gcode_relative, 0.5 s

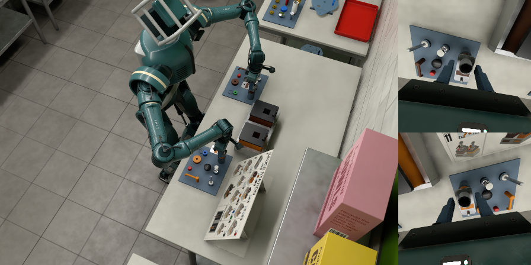R 404 -225 121, 0 0 -100, 0 -100 0, 48. L 402 207 122, 0 0 -100, 0 -100 0, 48. Base. Camera 664 -1018 1679, -22 46 -86, 91 41 -2

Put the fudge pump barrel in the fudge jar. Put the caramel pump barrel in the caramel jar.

T1 G91 G1 X0.0 Y0.0 Z-6.4
T2 G91 G1 X0.0 Y0.4 Z-5.9
